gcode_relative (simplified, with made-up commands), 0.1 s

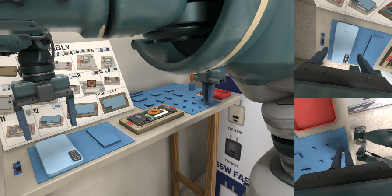R 306 -199 21, 0 0 -100, -100 -1 0, 12. L 362 341 74, 0 0 -100, 1 -100 0, 92. Base. Camera -116 395 271, 77 -56 -31, -60 -80 -6

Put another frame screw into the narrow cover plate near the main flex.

T1 G91 G1 X0.0 Y0.0 Z0.0 A0.0 B0.0 C0.0 S0.0
